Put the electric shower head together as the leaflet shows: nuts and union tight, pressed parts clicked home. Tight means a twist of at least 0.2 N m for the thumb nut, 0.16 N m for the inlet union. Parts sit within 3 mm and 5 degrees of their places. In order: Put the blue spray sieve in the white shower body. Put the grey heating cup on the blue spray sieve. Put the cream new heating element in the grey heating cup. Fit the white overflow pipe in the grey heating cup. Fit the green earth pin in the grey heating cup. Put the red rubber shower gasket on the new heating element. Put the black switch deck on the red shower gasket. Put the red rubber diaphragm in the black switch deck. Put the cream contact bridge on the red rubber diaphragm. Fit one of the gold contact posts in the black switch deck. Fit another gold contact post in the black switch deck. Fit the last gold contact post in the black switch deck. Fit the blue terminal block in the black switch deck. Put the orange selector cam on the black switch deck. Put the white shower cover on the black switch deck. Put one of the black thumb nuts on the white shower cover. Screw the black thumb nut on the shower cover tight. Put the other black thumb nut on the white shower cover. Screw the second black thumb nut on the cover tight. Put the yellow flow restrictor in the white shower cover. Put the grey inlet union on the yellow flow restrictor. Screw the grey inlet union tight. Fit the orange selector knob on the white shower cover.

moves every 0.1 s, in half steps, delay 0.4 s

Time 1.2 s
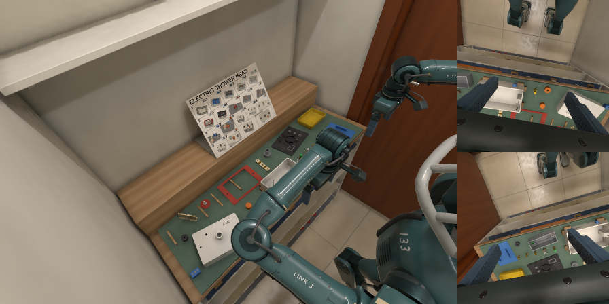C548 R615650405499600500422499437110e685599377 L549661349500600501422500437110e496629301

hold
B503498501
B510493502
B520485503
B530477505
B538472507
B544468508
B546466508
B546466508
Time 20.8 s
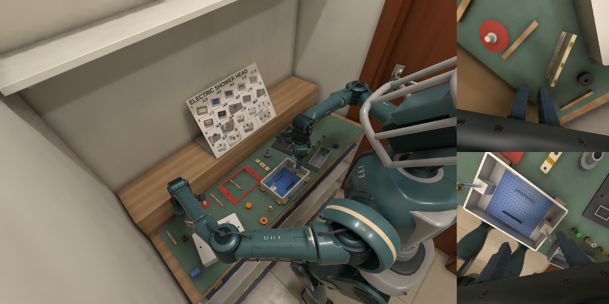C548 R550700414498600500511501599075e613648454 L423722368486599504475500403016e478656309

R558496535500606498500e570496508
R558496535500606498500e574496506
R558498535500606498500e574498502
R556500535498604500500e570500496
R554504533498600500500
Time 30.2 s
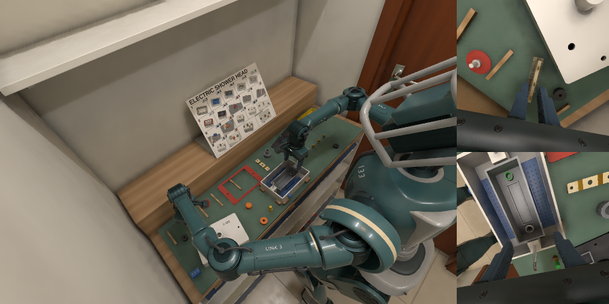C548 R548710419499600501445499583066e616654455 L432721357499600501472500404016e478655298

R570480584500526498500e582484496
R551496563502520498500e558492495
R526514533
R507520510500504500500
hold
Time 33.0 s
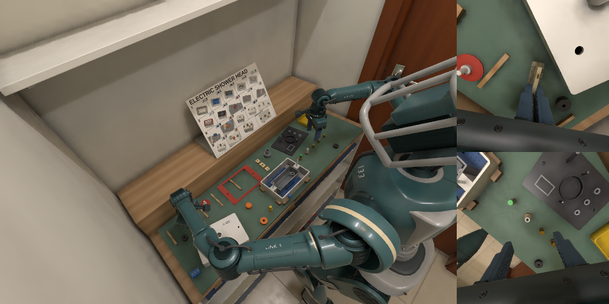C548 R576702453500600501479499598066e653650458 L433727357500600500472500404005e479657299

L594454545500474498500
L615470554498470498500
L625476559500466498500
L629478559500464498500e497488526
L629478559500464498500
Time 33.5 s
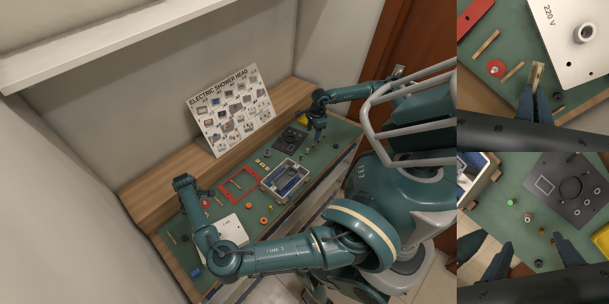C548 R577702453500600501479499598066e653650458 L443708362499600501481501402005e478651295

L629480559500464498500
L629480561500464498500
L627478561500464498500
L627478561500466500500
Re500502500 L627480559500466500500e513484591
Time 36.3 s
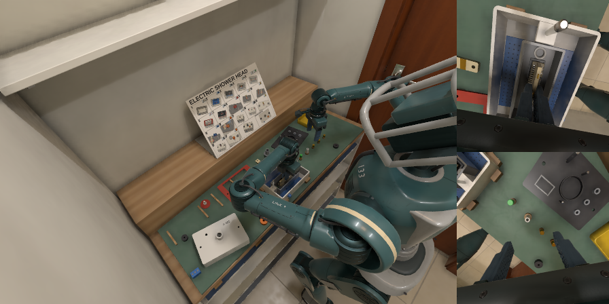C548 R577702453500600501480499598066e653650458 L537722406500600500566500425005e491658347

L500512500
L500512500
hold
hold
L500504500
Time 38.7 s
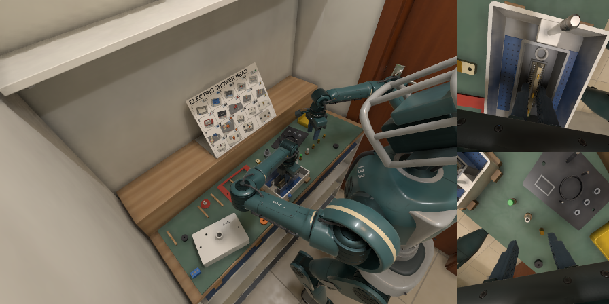C548 R577702453500600501479499598045e653650458 L537725406500600500566500425014e492659348

R496520496 L500484500
R487552489 L500456500
R483578485 L498426500
R483584485 L494406498
R489566487 L480406491
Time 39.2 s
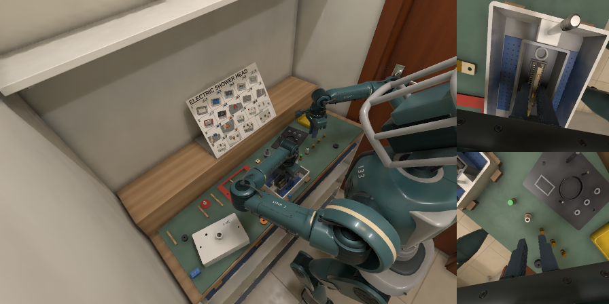C548 R577702453500600501479499598020e653650458 L537725406500600500566501425014e492659348

R494532494 L459422480
L430448466
R500500500 L404472455500502500500
L389488448
L381494444
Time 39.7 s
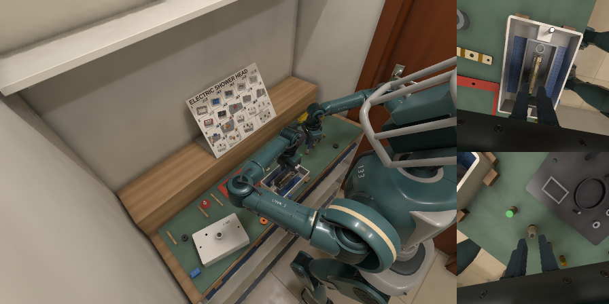C548 R573719450500600500480500598020e648657458 L536707405499600501566501425014e490649346

L379496444498502500500
L377496442
L377496442500502500500
L377496442e494496420
L385500446e499492438
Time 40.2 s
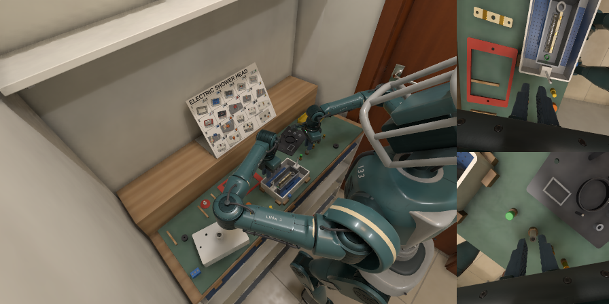C548 R573720450500600501480499598020e648657458 L511699394500600501565501424014e481646325

L396506451e501500450
L424516464500502502500e502506466
L459524480e501506484
L486524493e498508496
L498514500
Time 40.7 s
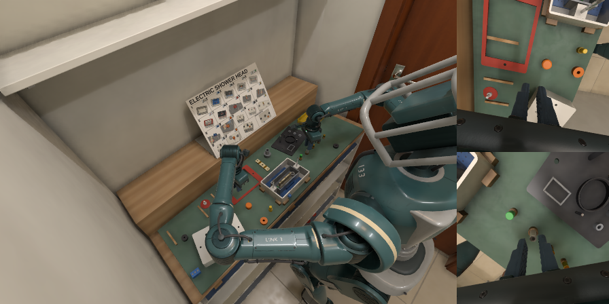C548 R573720450500600501480499598020e648657458 L480698379500600501564500423014e478646303

hold
hold
hold
R500514500
R500528500
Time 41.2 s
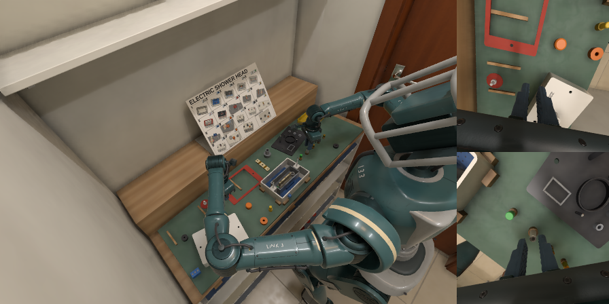C548 R573720450500600501480499598020e648657458 L469703373500600501564501423014e478648299

R500528500
R500520500
hold
R500504500
hold
hold
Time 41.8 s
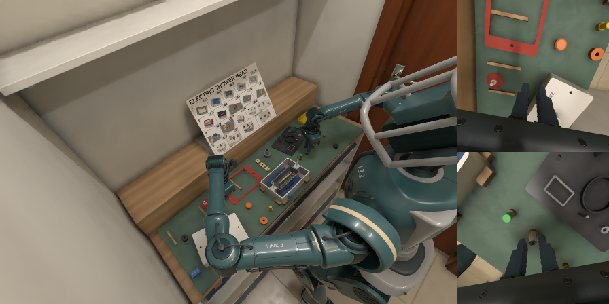C548 R573724450500600501480499598020e648659458 L469703374499600501564501423014e478648299

R500500500500500500480
hold
hold
hold
R500492500
R500480500e500486502
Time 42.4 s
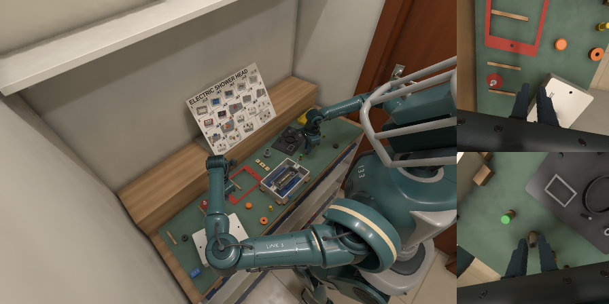C548 R573726450500600501480499598014e648660458 L469703374499600501564501423014e478648299

R498454498500498500500e500472504
R496424494e500466504
R487406481500492500500
R474408463500484500500
R455420438500472498500
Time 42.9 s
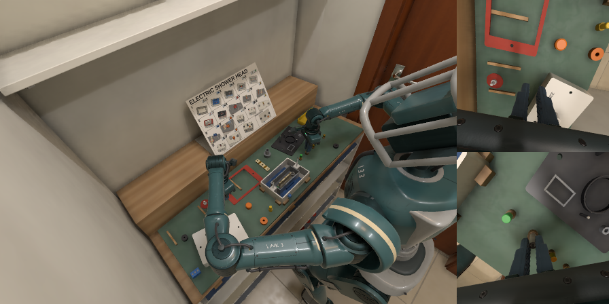C548 R573724450500600501480499598011e648658458 L469703374499600501564501423014e478648299

R438432417500464498500
R429442404500458500500
R427448402498456500500
R435462411498462500500e401474479
R444488425500468500500
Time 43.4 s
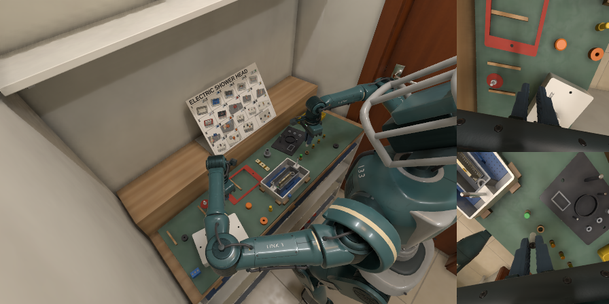C548 R568703442499600501468499595011e642650459 L469703374499600501564501423014e478647299

R461524448500478502500
R479562473498488502500
R493588490
R498600496500498500500
R500592498
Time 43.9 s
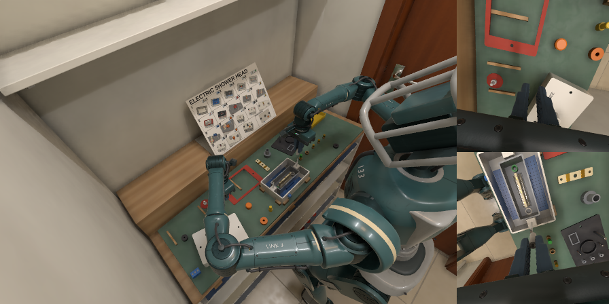C548 R550691418500600501438499578011e616644455 L469703374499600501564501423014e478648299

R500574500
R502546502
R502522500
hold
hold
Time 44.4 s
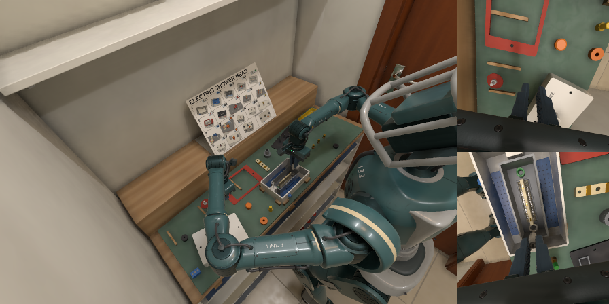C548 R547712414500600500433500574011e613655454 L469703374499600501564501423014e478648299

hold
R500502502
R498506502
R500514500
R500518500
R500520500
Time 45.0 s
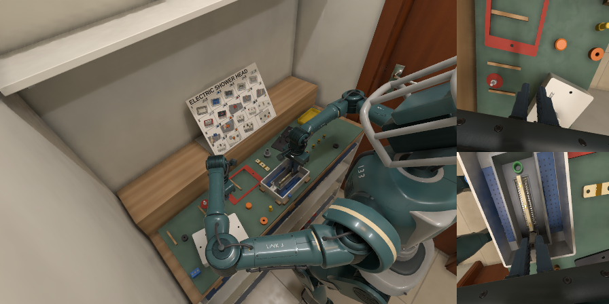C548 R547719415500600500433499574011e613658453 L469703374499600501564501423014e478648299

R500518500
R500516500
R500512500
hold
hold
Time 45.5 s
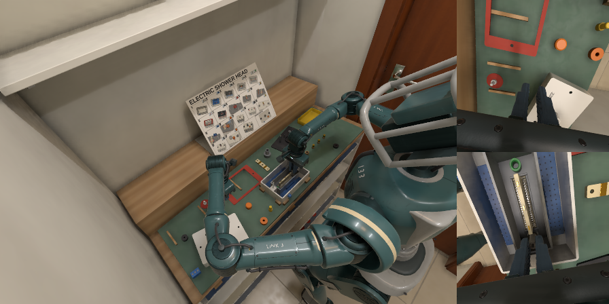C548 R547723415500600500433499574011e613660453 L469703374499600501564501423014e478648299

R500502500
R500496500
hold
R500496500 L500498500
hold
hold
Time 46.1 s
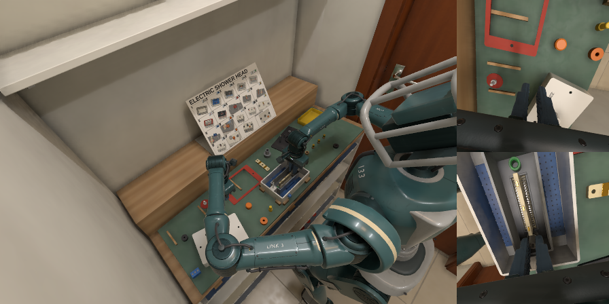C548 R547723415500600500433499574011e613661453 L469703374499600501564501423014e478648299

R500498500
hold
hold
R500498500
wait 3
R500502500
R500504500
hold
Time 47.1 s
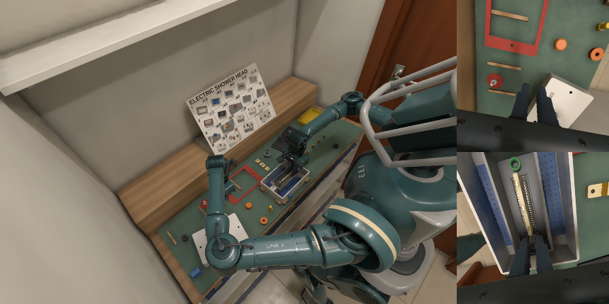C548 R547722415500600500433499574011e613660453 L469702374499600501564501423014e478648299

R500502498
hold
hold
R500500500
hold
hold
R500502500
hold
hold
R500502500500500500514
R500502500500500500510
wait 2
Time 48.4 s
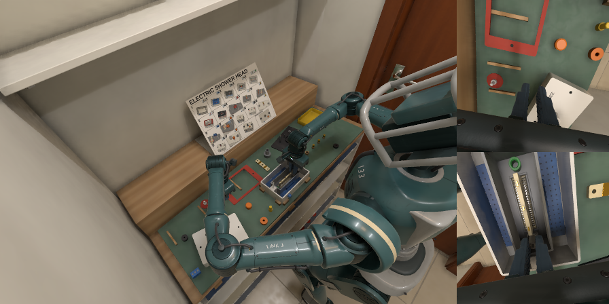C548 R547723415500600500433499574011e613661453 L469702374499600501564501423014e478648299

R500482500
R500452500
R500422502
R502402504500502500500
R511404521500508500500
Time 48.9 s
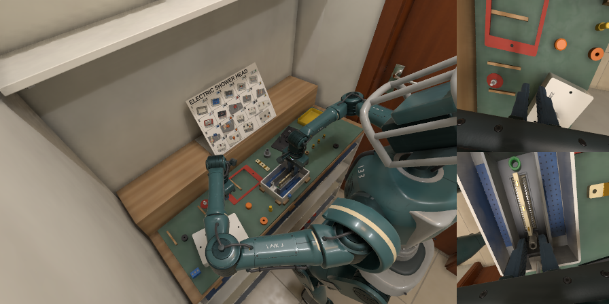C548 R547723415500600500433500574021e613661453 L469703374499600501564501423014e478648299

R526422541500516500500
R541450568500524500500
R553480589500532500500
R555510591500534498500
R546536576500530498500
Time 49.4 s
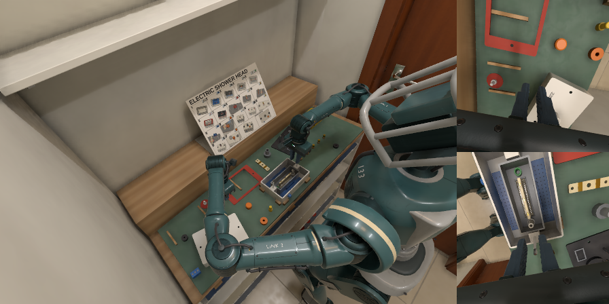C548 R549702417499600500436499577021e615651455 L469703374499600501564501423014e478648299

R529562552500520498500e546518504
R517584527500510500500
R507588510
R502574502
R498546500
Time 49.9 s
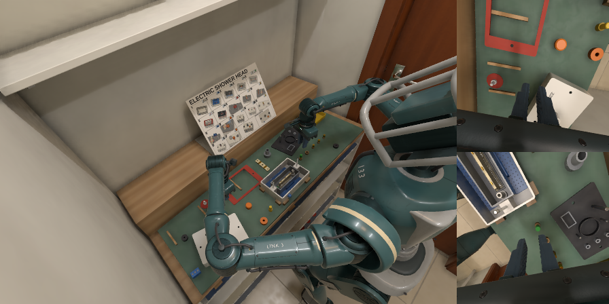C548 R561702438500600500458499591021e633650459 L469702374499600501564501423014e478648299

R498520500
hold
hold
R500514500500502500500
R500526500
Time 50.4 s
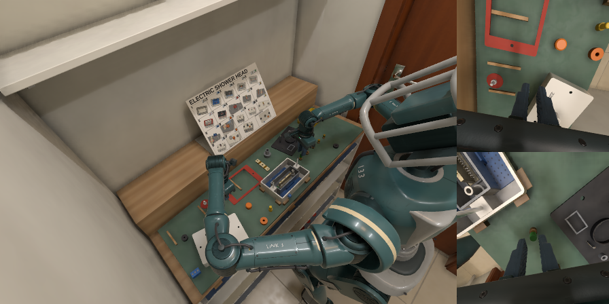C548 R562720440500600500461500592021e636657458 L469703374499600501564501423014e478648299

R500530500
R500520500
R500510498
hold
R500500500
hold
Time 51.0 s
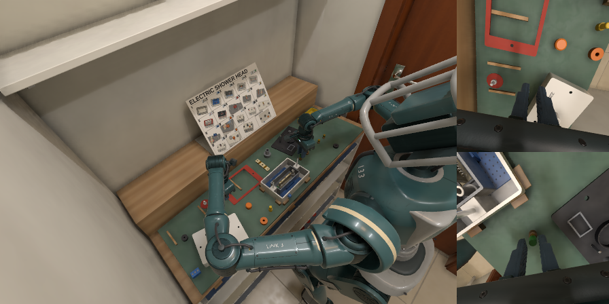C548 R562724440500600500461500592021e636659458 L469703374499600501564501423014e478648299

R500500500500500500480
hold
R500500500
hold
R500498500
R500490500
